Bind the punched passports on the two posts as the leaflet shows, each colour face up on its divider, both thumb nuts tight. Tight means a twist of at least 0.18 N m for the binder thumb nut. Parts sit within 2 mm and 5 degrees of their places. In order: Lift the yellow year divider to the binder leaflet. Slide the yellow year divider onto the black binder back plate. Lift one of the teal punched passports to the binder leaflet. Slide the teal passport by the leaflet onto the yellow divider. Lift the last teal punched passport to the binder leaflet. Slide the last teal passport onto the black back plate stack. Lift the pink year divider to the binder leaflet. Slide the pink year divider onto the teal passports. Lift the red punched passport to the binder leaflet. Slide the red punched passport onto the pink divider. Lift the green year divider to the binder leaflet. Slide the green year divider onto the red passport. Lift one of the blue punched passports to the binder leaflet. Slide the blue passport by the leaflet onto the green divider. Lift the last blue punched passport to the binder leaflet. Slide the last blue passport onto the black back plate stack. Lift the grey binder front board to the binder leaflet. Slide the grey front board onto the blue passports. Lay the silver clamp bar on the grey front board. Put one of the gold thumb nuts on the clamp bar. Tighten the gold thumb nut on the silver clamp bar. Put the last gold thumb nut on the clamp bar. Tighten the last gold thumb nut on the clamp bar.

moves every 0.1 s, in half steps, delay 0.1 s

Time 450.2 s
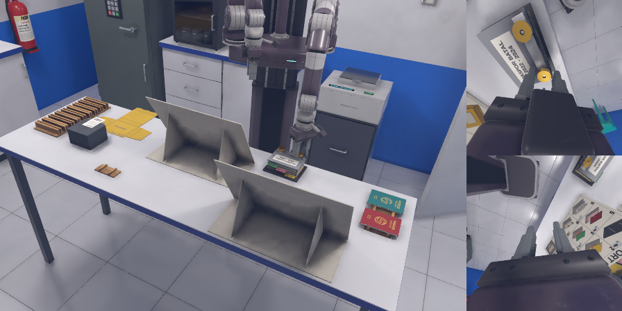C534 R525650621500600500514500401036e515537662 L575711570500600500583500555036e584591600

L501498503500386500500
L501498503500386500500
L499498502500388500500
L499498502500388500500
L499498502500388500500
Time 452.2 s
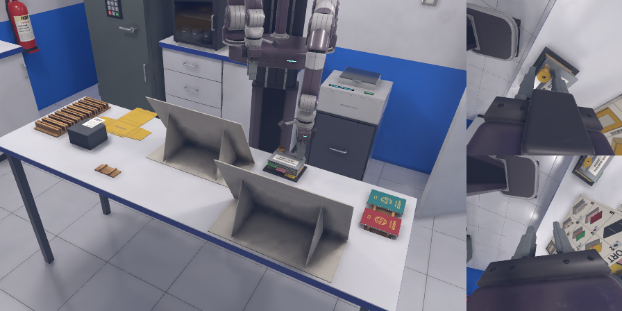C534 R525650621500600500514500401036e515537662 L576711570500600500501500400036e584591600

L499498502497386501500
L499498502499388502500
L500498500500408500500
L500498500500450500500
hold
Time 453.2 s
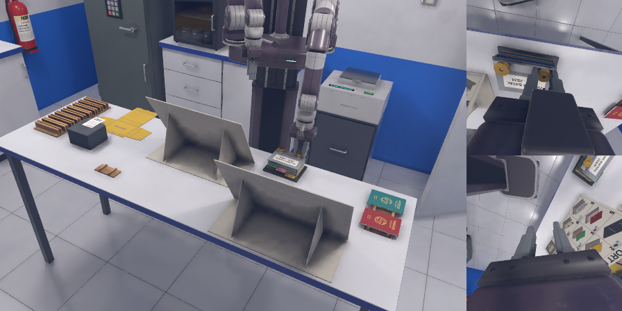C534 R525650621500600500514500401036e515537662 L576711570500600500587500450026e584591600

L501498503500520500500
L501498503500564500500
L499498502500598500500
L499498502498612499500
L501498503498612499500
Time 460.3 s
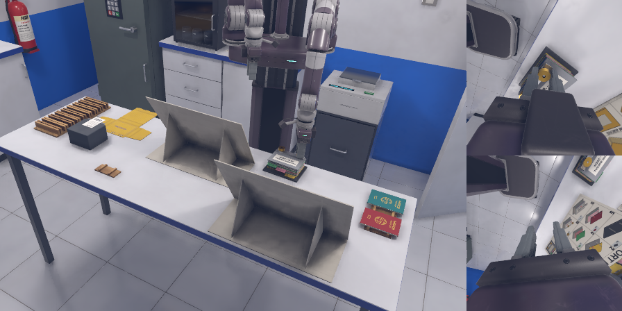C534 R525650621500600500514500401036e515537662 L576710570500600499494499400025e584591601

L499498502501592498500
L499498502500606500500
L499498502500606500500
L501498503500606500500
L501498503500606500500
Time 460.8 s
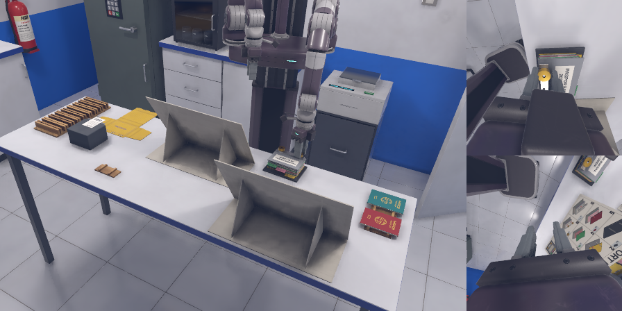C534 R525650621500600500514500401036e515537662 L576710570500600499426500433025e584591601

L499498502500606500500
L499498502501606498500
L499498502499606497500
L499498502498606499500
L499498502500606500500
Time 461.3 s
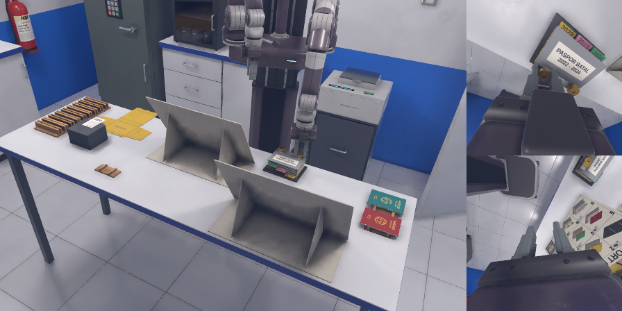C534 R525650621500600500514500401036e515537662 L576710570500600500403500523024e584591601

L499498502500600500500
L499498502500586500500
L499498502500574500500
L499498502500570500500
L499498502500570500500
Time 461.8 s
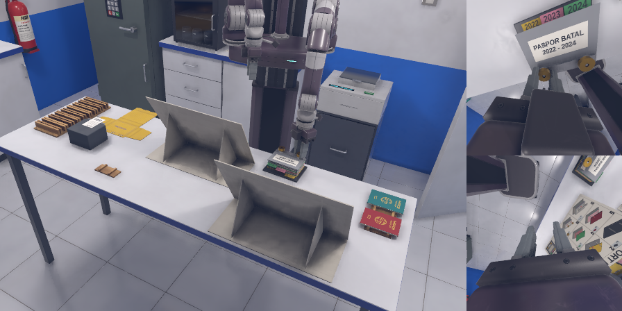C534 R525650621500600500514500401036e515537662 L576711570500600500452500588024e584591601

L499498502500568500500
L499498502500568500500
L499498502498570499500
L501498503498570499500
L501498503498570499500
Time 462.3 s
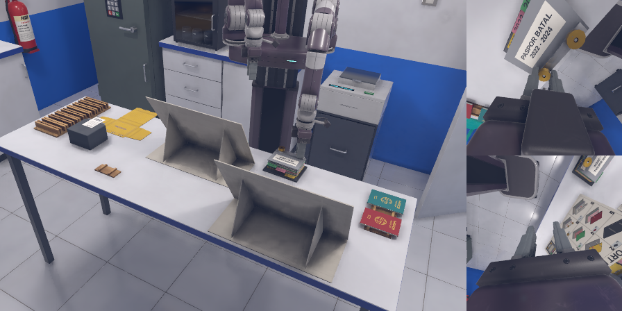C534 R525650621500600500514500401036e515537662 L576711570500600500514500599024e584591601

L499498502500562500500
L499498502500546500500
L501498503500482500500
hold
hold
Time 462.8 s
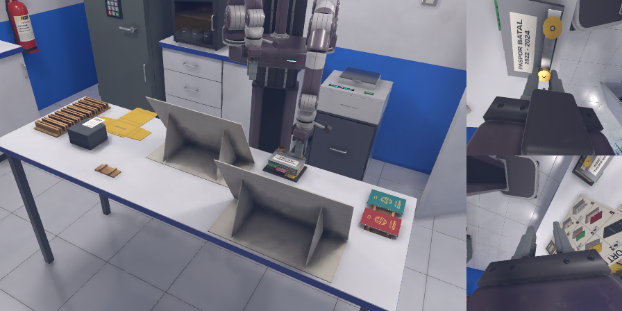C534 R525650621500600500514500401036e515537662 L576711570500600500547500588024e584591601

hold
hold
L501498503500520500500
L501498503500542500500
L499498502500556500500
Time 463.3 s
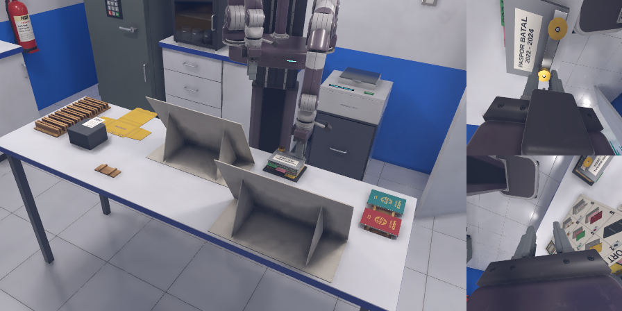C534 R525650621500600500514500401036e515537662 L576711570500600500549500587024e584591601

L499498502498558499500
L499498502498558499500
L499498502500554500500
L501498503500536500500
hold
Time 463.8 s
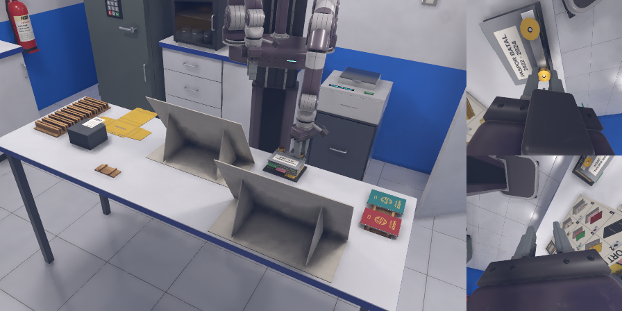C534 R525650621500600500514500401036e515537662 L576711570500600500583500556024e584591601

hold
L501498503500504500526
hold
hold
hold
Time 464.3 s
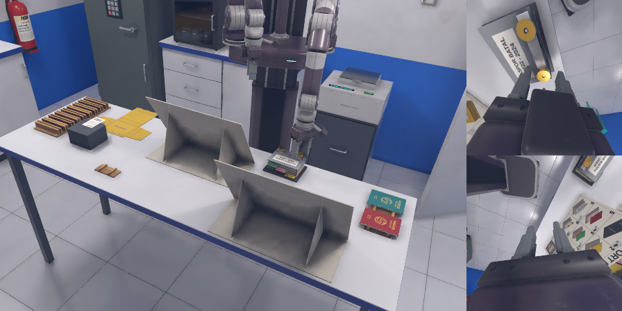C534 R525650621500600500514500401036e515537662 L576711570500600500585500553051e584591601

L500496500
L499488502
L499476502
L498452504
L499428502
L499412502
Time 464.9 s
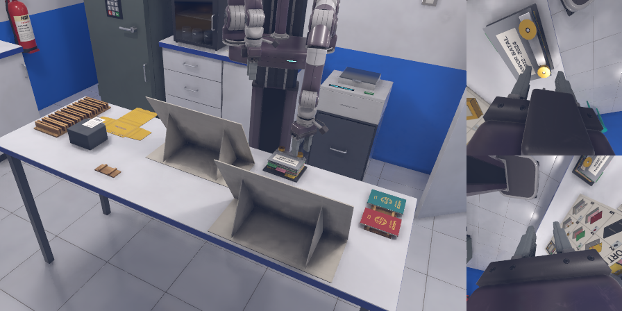C534 R525650621500600500514500401036e515537662 L576705570500600499585501553051e584586602

L499408502
L501426503
L501452503
L502478501
L500492500
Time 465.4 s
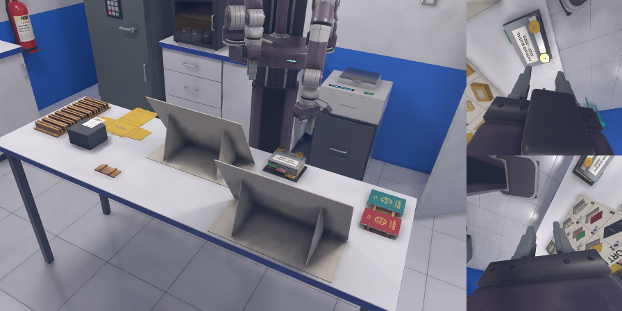C534 R525650621500600500514500401036e515537662 L576686570500600499585501553051e586571608

hold
hold
hold
hold
hold
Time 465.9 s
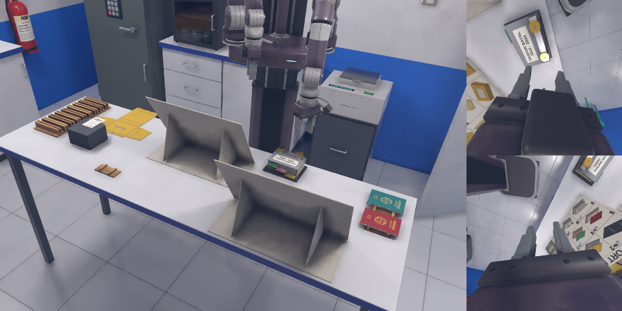C534 R525650621500600500514500401036e515537662 L576686570500600500585501553051e586570608

hold
hold
hold
hold
hold
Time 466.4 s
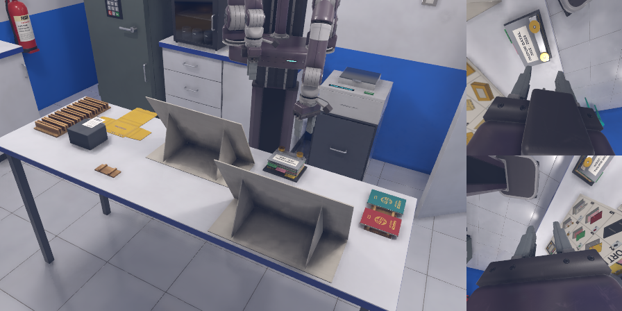C534 R525650621500600500514500401036e515537662 L576686570500600500585500553051e586570608

done
